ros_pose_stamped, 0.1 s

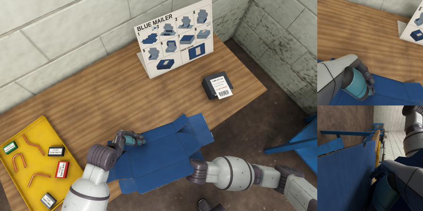R 590 37 20, 87 -2 -50, 6 100 6, 113, tips 21 -9 151, 30 119 156, 6 130 155. L 653 48 71, -40 -66 -63, -78 -12 62, 4, tips 21 -46 153, 30 -70 154, 6 -71 155. Base. Camera 483 57 978, 28 -18 -94, -56 -83 0
right_pose: {position: {x: 0.5904, y: 0.0374, z: 0.0199}, orientation: {x: 0.043, y: 0.865, z: 0.011, w: 0.500}}
right_gripper: {position: 0.1132}
right_thumb: {thumb_x: 0.0212, thumb_y: -0.0093, thumb_z: 0.1515}
right_index: {index_x: 0.0296, index_y: 0.1186, index_z: 0.1560}
right_middle: {middle_x: 0.0057, middle_y: 0.1300, middle_z: 0.1549}
left_pose: {position: {x: 0.6528, y: 0.0482, z: 0.0709}, orientation: {x: 0.748, y: -0.507, z: 0.022, w: 0.428}}
left_gripper: {position: 0.0044}
left_thumb: {thumb_x: 0.0215, thumb_y: -0.0458, thumb_z: 0.1533}
left_index: {index_x: 0.0299, index_y: -0.0705, index_z: 0.1544}
left_middle: {middle_x: 0.0056, middle_y: -0.0707, middle_z: 0.1553}
base: {forward: 0.0000, left: 0.0000, turn_left: 0.000}

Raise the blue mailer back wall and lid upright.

right_pose: {position: {x: 0.5932, y: 0.0366, z: 0.0139}, orientation: {x: 0.043, y: 0.871, z: 0.009, w: 0.489}}
right_gripper: {position: 0.1107}
right_thumb: {thumb_x: 0.0259, thumb_y: -0.0086, thumb_z: 0.1518}
right_index: {index_x: 0.0313, index_y: 0.1138, index_z: 0.1569}
right_middle: {middle_x: 0.0057, middle_y: 0.1303, middle_z: 0.1549}
left_pose: {position: {x: 0.6590, y: 0.0462, z: 0.0678}, orientation: {x: 0.737, y: -0.496, z: -0.012, w: 0.460}}
left_gripper: {position: 0.0186}
left_thumb: {thumb_x: 0.0215, thumb_y: -0.0457, thumb_z: 0.1533}
left_index: {index_x: 0.0299, index_y: -0.0707, index_z: 0.1545}
left_middle: {middle_x: 0.0029, middle_y: -0.0991, middle_z: 0.1635}
base: {forward: 0.0000, left: -0.0001, turn_left: 0.000}
